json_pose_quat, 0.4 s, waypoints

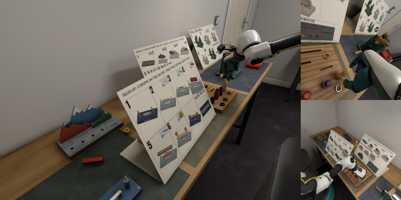R 431 -528 988, 0 0 -100, 61 -79 0, 23, tips 15 20 124, 15 73 125, 7 44 74, -10 40 66, -21 39 60. Base. Camera 213 334 1345, 56 -64 -52, -77 -64 -4
{"arm": {"position": [0.431, -0.528, 0.988], "rotation": [0.000, -0.947, -0.322, 0.001], "gripper": 0.023, "thumb": [0.015, 0.020, 0.124], "index": [0.015, 0.073, 0.125], "middle": [0.007, 0.044, 0.074], "ring": [-0.010, 0.040, 0.066], "little": [-0.021, 0.039, 0.060]}, "base": [0.000, 0.000, 0.000]}

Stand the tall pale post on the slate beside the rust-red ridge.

{"arm": {"position": [0.432, -0.528, 0.951], "middle": [0.007, 0.043, 0.074]}, "base": [0.000, 0.000, -0.001]}
